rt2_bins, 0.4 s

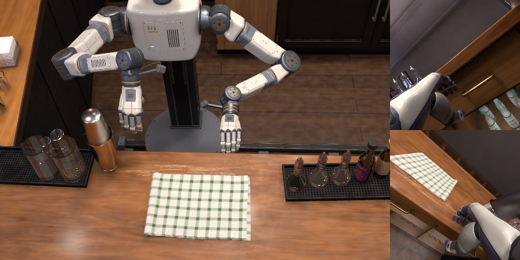R 610 -31 1154, 0 0 -100, 100 0 0, 50, tips 15 15 124, 21 79 126, 4 79 125, -12 80 122, -27 82 109. L 577 258 941, 71 0 -70, -70 0 -71, 46, tips 15 -16 124, 21 -77 125, 4 -77 125, -12 -78 122, -27 -80 109. Base. Camera 1643 315 2453, -61 -9 -79, -6 100 -7

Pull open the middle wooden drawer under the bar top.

0 128 128 128 128 128 128 123 128 128 128 128 128 128 128 128 128 128 128 128 128 128 128 144 91 120 127 72 129 130 128 128 128 128 128 128 128 128 128 128 128 128 128 128 128 128 128 128
